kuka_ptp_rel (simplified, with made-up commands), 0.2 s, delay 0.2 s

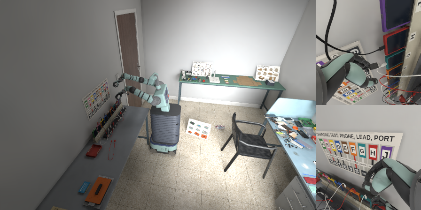R joints 123 17 -50 43 99 -74 88, 645 172 1200, -4 71 -70, 100 6 0, 0, tips 15 33 90, 16 42 91, 5 37 54. L joints 131 32 -114 80 103 -115 85, 645 153 1016, 3 87 -49, -100 3 0, 29, tips 12 -19 105, 18 -60 105, 3 -60 105. Torso joints 155. Base. Camera -266 1883 2147, 16 -82 -55, -98 -19 -1

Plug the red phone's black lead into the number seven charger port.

R: PTP_REL {A1 0.05, A2 -0.09, A3 -0.01, A4 -0.13, A5 -0.01, A6 0.01, A7 -0.04}
R: GRIP(0.4)
L: PTP_REL {A1 1.29, A2 -1.28, A3 0.99, A4 -2.34, A5 1.82, A6 -1.24, A7 -1.48}
L: GRIP(28.9)
